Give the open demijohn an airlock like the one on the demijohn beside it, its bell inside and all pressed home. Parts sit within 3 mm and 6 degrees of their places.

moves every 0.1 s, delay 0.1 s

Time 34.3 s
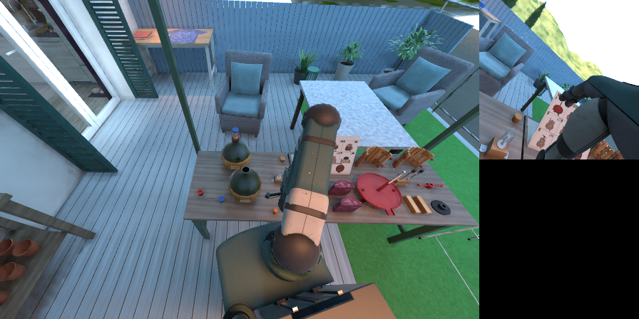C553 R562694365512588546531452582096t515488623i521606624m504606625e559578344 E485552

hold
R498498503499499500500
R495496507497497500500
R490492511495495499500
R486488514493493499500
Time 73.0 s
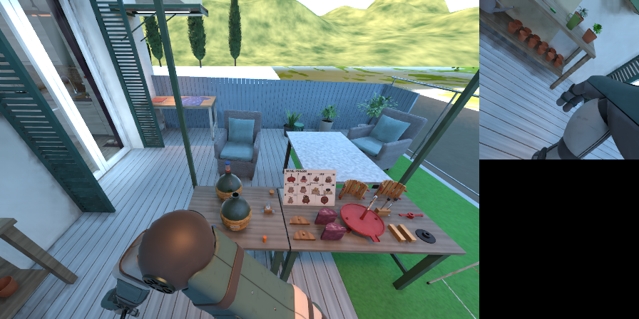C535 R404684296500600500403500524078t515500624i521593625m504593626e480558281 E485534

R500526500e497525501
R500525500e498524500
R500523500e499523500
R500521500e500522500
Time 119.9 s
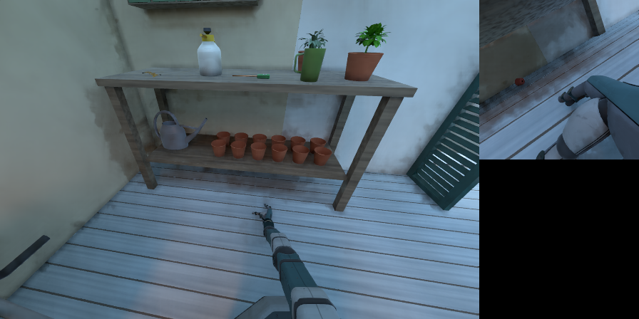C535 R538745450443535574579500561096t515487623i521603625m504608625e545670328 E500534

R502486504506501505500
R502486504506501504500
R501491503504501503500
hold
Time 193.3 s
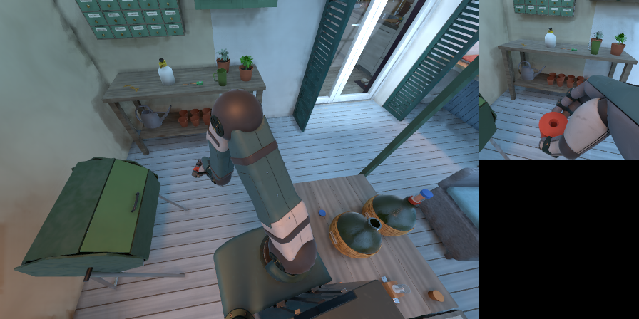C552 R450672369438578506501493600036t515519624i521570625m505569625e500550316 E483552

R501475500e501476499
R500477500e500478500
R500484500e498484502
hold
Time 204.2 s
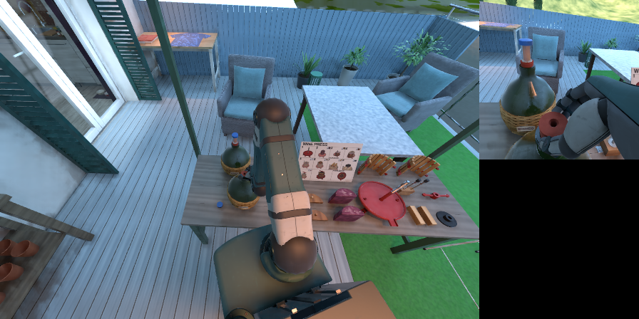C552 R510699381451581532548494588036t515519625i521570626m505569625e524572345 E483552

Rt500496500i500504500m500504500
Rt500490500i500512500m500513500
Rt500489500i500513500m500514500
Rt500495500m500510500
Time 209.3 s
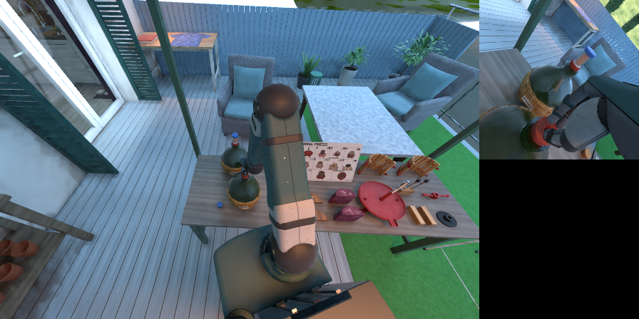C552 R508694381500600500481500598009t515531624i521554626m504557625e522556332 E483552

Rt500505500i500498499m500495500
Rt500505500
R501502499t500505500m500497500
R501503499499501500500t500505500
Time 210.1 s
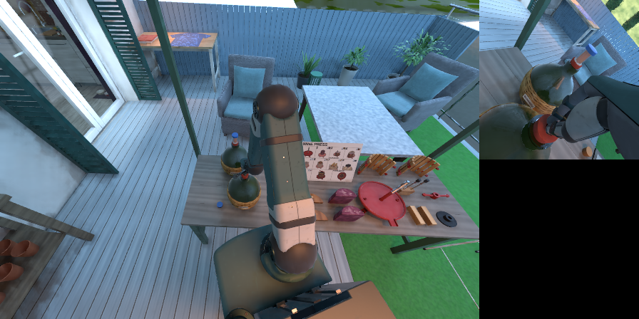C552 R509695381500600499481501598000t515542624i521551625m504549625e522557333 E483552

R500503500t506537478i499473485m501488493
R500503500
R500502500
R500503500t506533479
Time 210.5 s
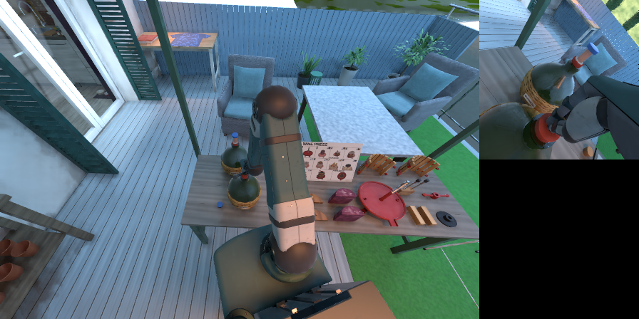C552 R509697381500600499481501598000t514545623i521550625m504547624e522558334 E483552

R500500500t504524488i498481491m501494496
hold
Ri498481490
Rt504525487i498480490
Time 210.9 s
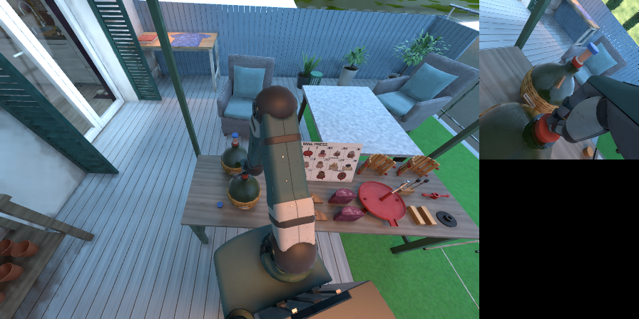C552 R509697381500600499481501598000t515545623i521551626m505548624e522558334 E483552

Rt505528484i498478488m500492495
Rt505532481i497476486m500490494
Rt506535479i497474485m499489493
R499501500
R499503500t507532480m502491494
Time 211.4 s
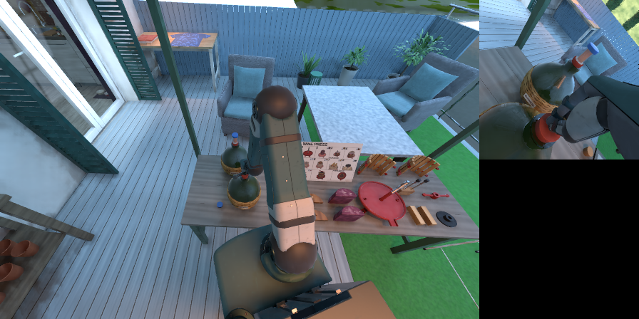C552 R509697381500600499481501598000t514547622i522550625m503547623e522558334 E483552

R499506500t505525486i497479489m501493496
R500508499500500500500i497480489
R500510499t505522488i498483491m502494497
hold
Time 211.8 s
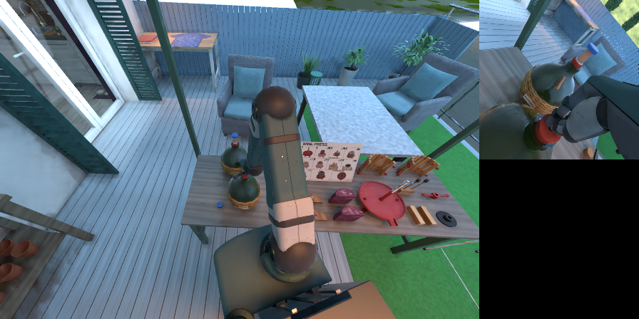C552 R508697382500600500481500598000t513547622i521548625m503547623e521559335 E483552

R500511498t506524487i498483491
R501511498t508533480i498477487m502490494
R501512498
hold
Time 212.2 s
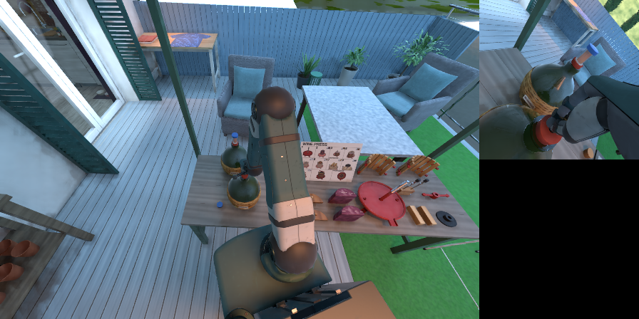C552 R508697382499600501481499598000t512546622i521547624m503547624e521559336 E483552

hold
R501512497
Rt506527485i498482490m501492495
hold
Rt507530482i498480488m500491494
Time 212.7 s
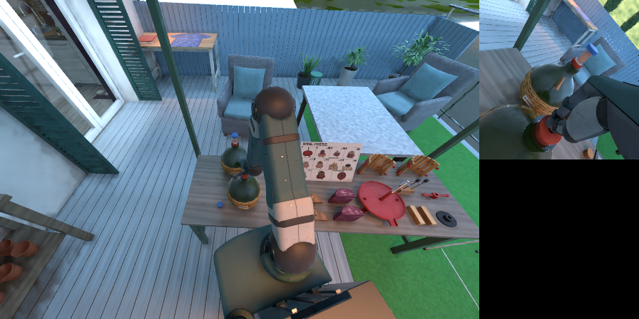C552 R508697382499600501482499598000t513547622i521546624m506547624e521559336 E483552

R500513498t506533480i497478487m498490494
Ri497478487
Rt507525486i498484491m502493496
Rt507528483i497481489m503490495
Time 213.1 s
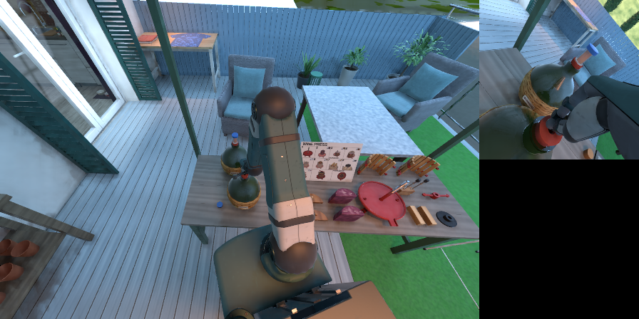C552 R508697382499600501482499598000t512548622i521545623m503547623e521559335 E483552

Rt507524487i498484491m503491496
Rt506519490i498487493m502493497
Rt505515493i498490495m502495498
Rt504510496i499493497m502496499
R501508495t504506498i499497499m502498500
R500497495t503504499i498500500m501500500
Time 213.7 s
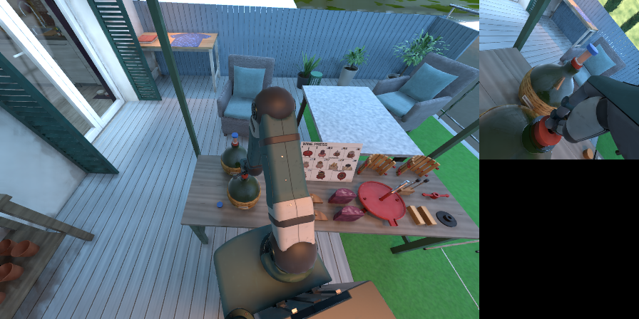C552 R508697382499600501481499598000t513547622i522544623m503547623e521559336 E483552

R500489497t503505498i498497498
R500488499t503506498
R500494499499500500500t503507498i499493497m500497499
Rt503508497i499492497m500497498
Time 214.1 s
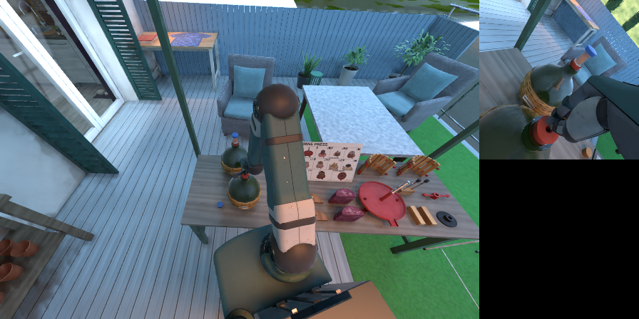C552 R509694381500600500481500598000t513547622i521549625m504549624e522556332 E483552

Rt503509496i498491496m501496498
R501498501t503507497i498493497m501498499
R504491501t503493501i500505501m500509501
R511485504501502500500t502472503i501522502m500524502
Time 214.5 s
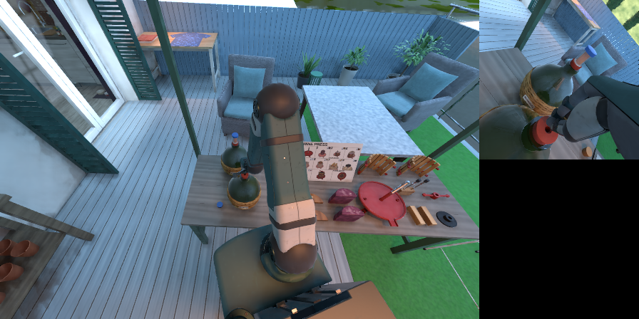C552 R508694381500600499481501598000t513548622i521549625m504549625e522555331 E483552

R523486510501505500500t503466503i500531501m500535502
R535491514501509500500t501467502i499524500m500526500
R542497515500510500500i499518498m500514498
R544503514500511500500t500491499i500509499
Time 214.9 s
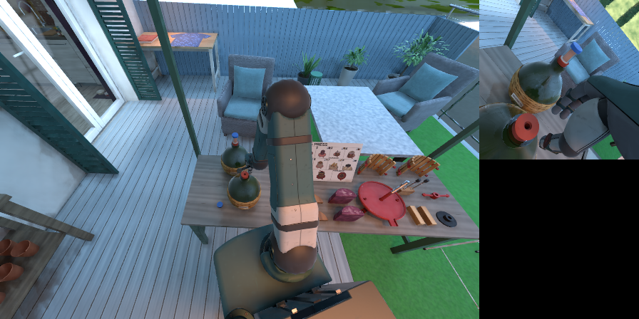C552 R517688384500600500488500599047t515517625i521577626m504581627e527552329 E483552

R544508515500511500500
R543511516500510500500m500501500
R542516515500509499500
R541520513500509500500
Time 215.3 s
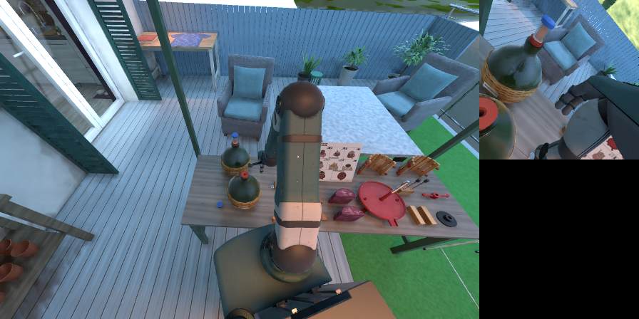C552 R534691390500600500504500600062t515508624i521585625m504585625e536555332 E483552

R539522513500508500500
R537524513500508500500
R536528512501507500500
R534531511501507499500
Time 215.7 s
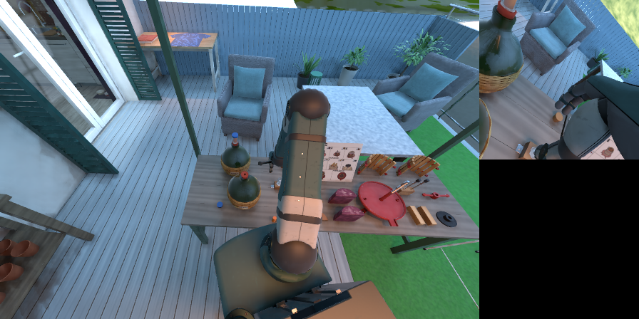C552 R549700396500600499516501599062t515508624i521585625m504586625e544563339 E483552

R532533510500506499500
R530534509500505499500
R526537508500505500500
R522538507501504500500
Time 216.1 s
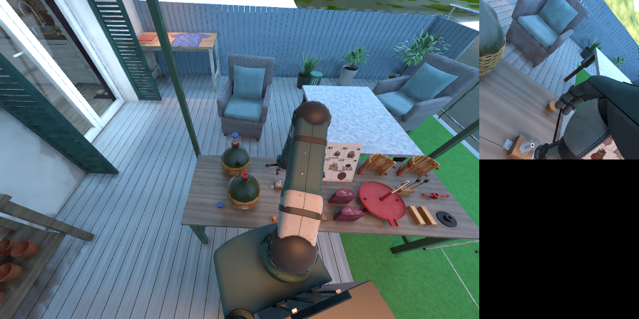C552 R562713400500600499524501597062t515508624i521585625m504586625e552576346 E483552

R517536505501503500500
R513530504501502499500
R509523503
R506515502500501500500
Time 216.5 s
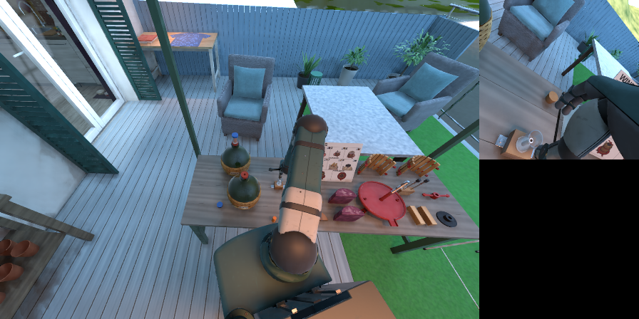C552 R569728403500600499529501596062t515508624i521586625m504586625e557591350 E483552

R502507501
hold
R500500500
hold
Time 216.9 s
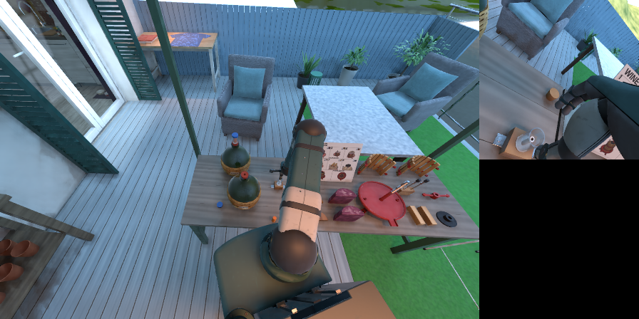C552 R571732403500600499530501595062t515508624i521586625m504586625e558595351 E483552

R501502500t500502500i500499500
R501506500t500507500i500497500m500498500
R502510501t500502500i500499500m500499500
R503515501501501500500t500505500i500497500m500498500
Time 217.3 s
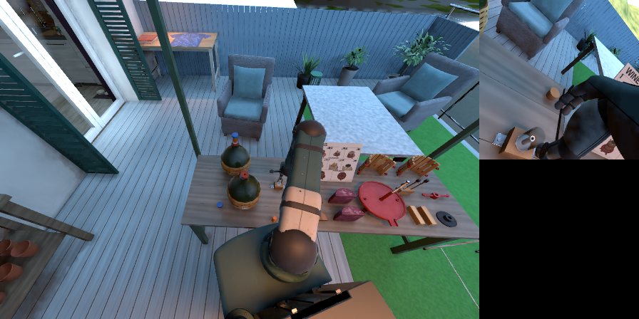C552 R571733404500600499530501595060t515510624i521584625m504585625e558596351 E483552

R504519501t500499500i500499500m500498500
R503521501i500499500
R502521501
R501522500
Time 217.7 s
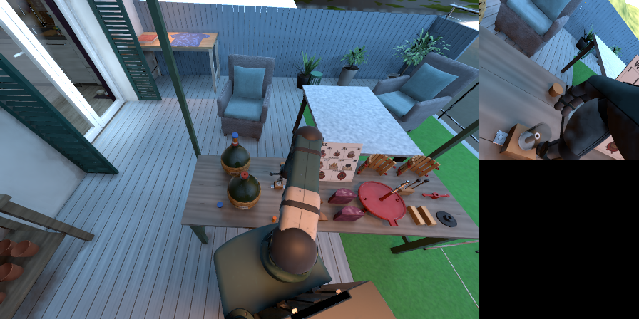C552 R572741404500600500531500595056t515512624i521583625m504583625e559603352 E483552

R500521500
R500519500
R500516500
R500513500
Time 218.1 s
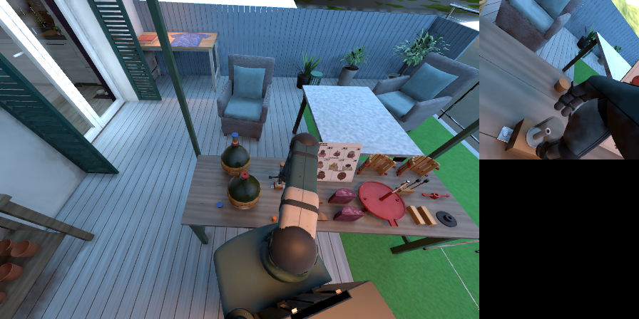C552 R572750404500600500531500595056t515511624i521583625m504583625e560611353 E483552

R500509500
R500504500
hold
hold
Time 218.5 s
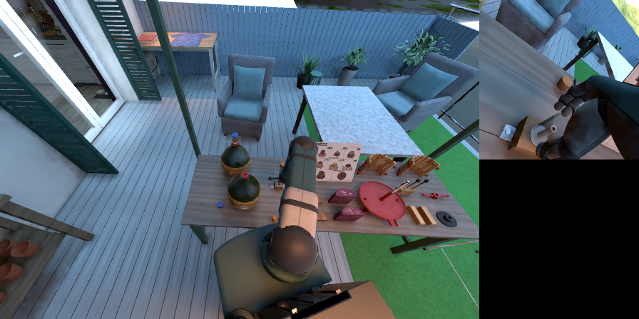C552 R572753404500600500531500595056t515511624i521583625m504583625e560615353 E483552

hold
R498498499
R496497498
R496497498
hold
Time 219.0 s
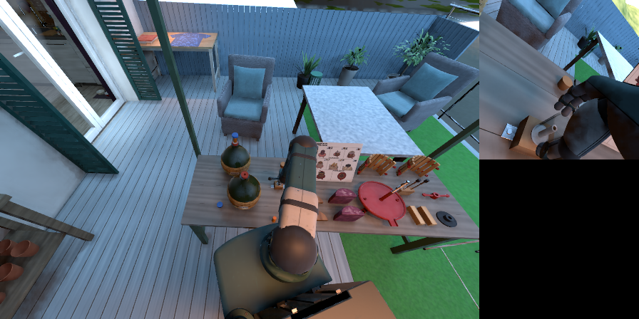C552 R572752404500600500531500595056t515511624i521583625m504583625e559614353 E483552

hold
hold
Rt500505500i500495500m500495500
hold
Ri500495500m500495500
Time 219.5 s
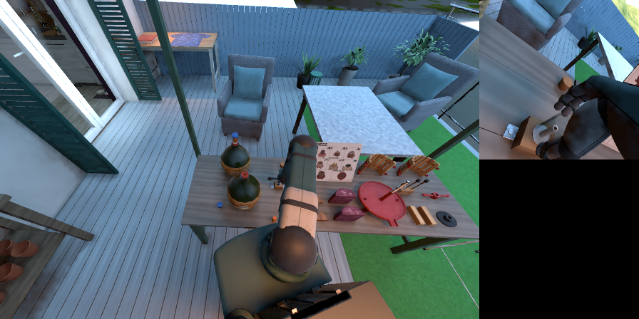C552 R571752404500600500531500595054t515512624i521582626m504582625e559614353 E483552

Rt500504500i500495500m500495500
Rt500504500i500495500m500495500
Ri500494500m500495500
Rt500504500i500494500m500495500
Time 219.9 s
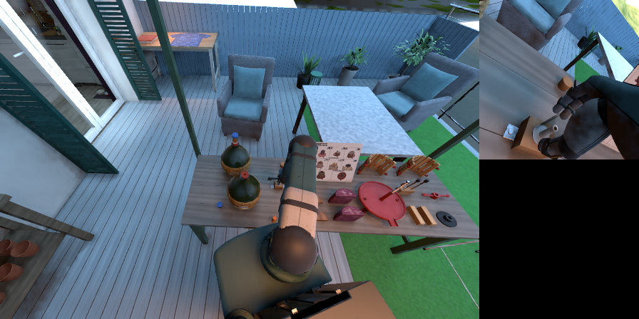C552 R571752404500600500531500595042t516518624i521575626m504575625e559614353 E483552

Rt499504500i500494500m500495500
Rt499504500i500494500m500495500
Rt500504500i500494500m500495500
Rt500504500i500494500m500495500
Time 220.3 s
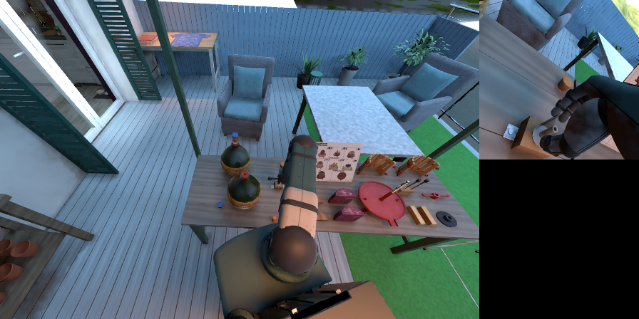C552 R571752404500600500531500595031t515522624i521567626m504569625e559614353 E483552

Rt500499500i500494500m500501500
Rt500502499i500498499m500499499
Rt501507499i500497499m500498499
Rt501512498i500496498m500496499
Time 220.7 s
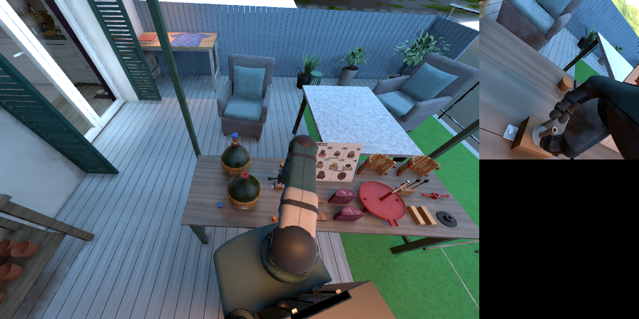C552 R571752404500600500531500595029t515521624i521563626m504568625e559614353 E483552

Rt501509499
hold
R500499500i499495499
R500497500
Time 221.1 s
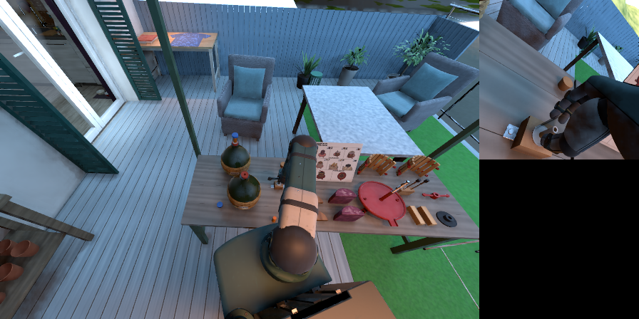C552 R571752404500600500531500595026t515524624i522563625m504567625e559614353 E483552

R500494500
R500493500
R500492500
R500491501
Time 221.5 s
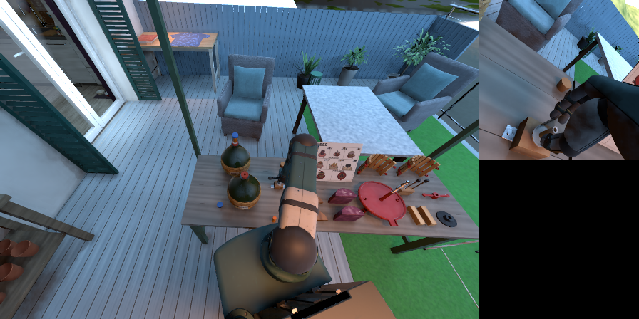C552 R571750403500600500531500595026t515523625i521563626m504567625e559612353 E483552

R500489501
R500489501
R500488500
R501487500
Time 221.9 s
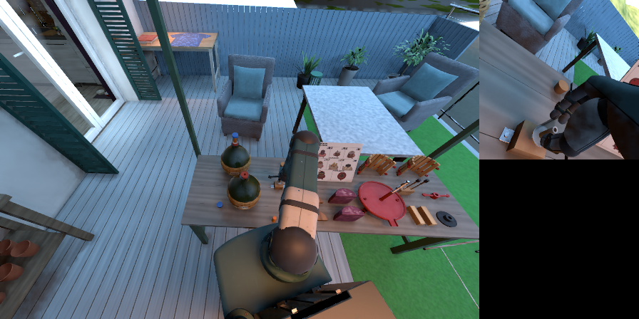C552 R571746404500600500531500595026t515523625i521563626m504567625e559608353 E483552

R500486499
R500484500
R500484499
R500485500
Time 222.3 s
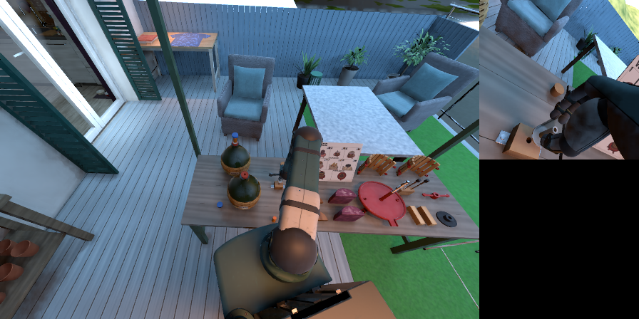C552 R571740404500600500531500595026t515523625i521563626m504567625e559603352 E483552

R499487499
R499490500
R500494500
R500497500t499508498
